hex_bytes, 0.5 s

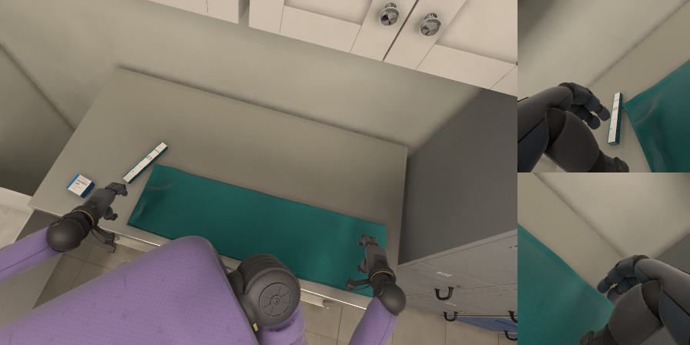R 367 908 158, 4 99 15, 25 -15 96, 53, tips 17 6 105, 26 74 107, 7 74 107. L -349 868 287, 3 98 19, -17 19 -97, 51, tips 17 -7 106, 26 -74 107, 7 -74 107. Camera 1034, 6 91 42, 100 -7 0

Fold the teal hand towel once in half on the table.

4CB4F770F7177FE8235B080080080080080080080080080085087B93A87685099D5FD800800800800800800800800800
